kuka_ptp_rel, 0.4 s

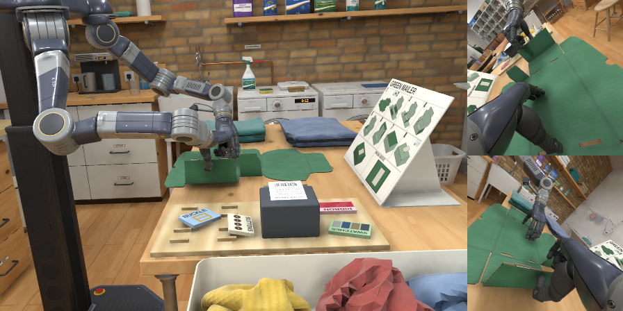R joints 61 41 -72 71 96 -67 -80, 508 -183 931, 14 35 -93, 34 86 37, 25, tips 19 19 106, 16 74 107, 6 43 74, -10 40 66, -21 39 60. L joints 33 49 -81 66 82 -56 -60, 506 56 874, 1 -3 -100, -18 98 -3, 96, tips 15 14 121, 21 -106 124, 4 -107 125, -13 -107 122, -28 -104 102. Torso joints 695. Base. Camera 627 -1327 1283, -6 96 -28, 100 5 -5

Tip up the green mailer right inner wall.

R: PTP_REL {A1 -0.19, A2 0.05, A3 0.08, A4 -0.17, A5 0.05, A6 0.05, A7 -0.05}
R: GRIP(24.0)
L: GRIP(90.2)
L: SET_middle({middle_x -0.8, middle_y 1.5, middle_z -0.4})
